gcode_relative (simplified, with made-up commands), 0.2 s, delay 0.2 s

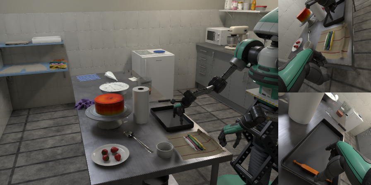R 541 -171 888, 0 0 -100, 3 -100 0, 63, tips 16 -5 125, 15 101 125, 7 44 74, -10 40 66, -22 39 59. L 468 256 938, 1 0 -100, -60 80 0, 30, tips 15 -24 124, 21 -69 125, 4 -69 125, -13 -70 122, -27 -72 109. Base. Camera 1200 1125 1594, -28 -90 -34, -95 30 -1

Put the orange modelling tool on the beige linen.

T1 G91 G1 X-0.7 Y-0.9 Z-6.9 A-0.3 B0.0 C-0.1 S64.9
T1 M100 (thumb) -1.5 -2.8 -1.6
T2 G91 G1 X0.0 Y0.0 Z0.0 A0.0 B0.0 C0.0 S29.9
